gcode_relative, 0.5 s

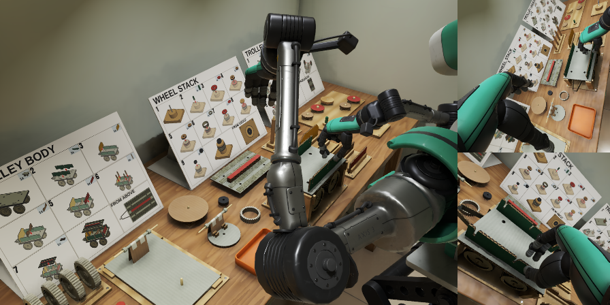R 406 -3 149, 10 1 -99, 95 31 10, 15, tips 15 32 124, 24 62 125, 6 62 125, -10 42 64, -22 39 59. L 321 310 414, 0 0 -100, -87 50 0, 96, tips 15 12 123, 21 -106 124, 4 -106 125, -13 -107 122, -28 -104 102. Base. Camera -204 829 812, 66 -51 -55, -61 -79 1

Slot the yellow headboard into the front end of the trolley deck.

T1 G91 G1 X71.2 Y-52.5 Z20.5 A0.6 B-0.5 C-0.8 S14.4
T1 M100 (ring) 0.0 -1.0 0.1
